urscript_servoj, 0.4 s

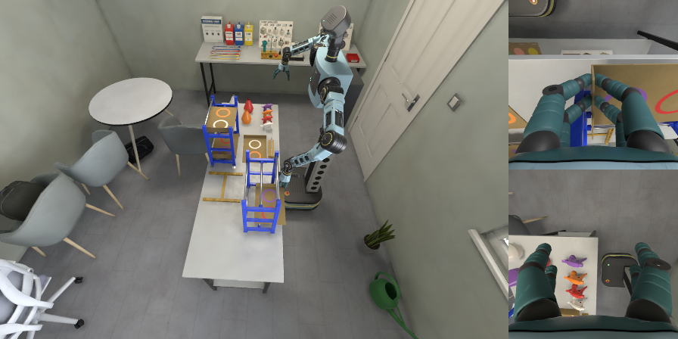R joints 87 119 -113 115 -110 62 2, 252 -559 276, 8 -15 -99, -100 0 -8, 112, tips 19 -66 131, 19 66 131, -19 66 131, -19 -66 131. L joints 9 80 -69 100 41 -30 -43, 288 440 83, 19 5 -98, 1 100 6, 0, tips 19 6 130, 19 -7 130, -19 -7 130, -19 6 130. Torso joints 936. Base. Camera 453 1212 1262, 1 -60 -80, -100 -3 1
servoj([1.5207, 2.0842, -1.9708, 2.0127, -1.9132, 1.0787, 0.0406]) # right
rq_move(0) # right
set_thumb([0.019, -0.066, 0.131]) # right
set_index([0.019, 0.066, 0.131]) # right
set_middle([-0.019, 0.066, 0.131]) # right
set_ring([-0.019, -0.066, 0.131]) # right
servoj([0.1594, 1.3923, -1.1965, 1.7387, 0.7116, -0.5246, -0.7504]) # left
rq_move(255) # left
set_thumb([0.019, 0.006, 0.130]) # left
set_index([0.019, -0.007, 0.130]) # left
set_middle([-0.019, -0.007, 0.130]) # left
set_ring([-0.019, 0.006, 0.130]) # left
set_torso([0.936])
set_base([0.000, 0.000, 0.0000])

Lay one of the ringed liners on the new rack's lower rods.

servoj([0.1616, 1.3744, -1.1990, 1.7088, 0.7188, -0.5155, -0.7670]) # left
set_thumb([0.018, -0.012, 0.120]) # left
set_index([0.020, 0.024, 0.108]) # left
set_middle([-0.018, 0.022, 0.110]) # left
set_ring([-0.018, -0.022, 0.110]) # left
set_base([0.000, 0.000, 0.0001])
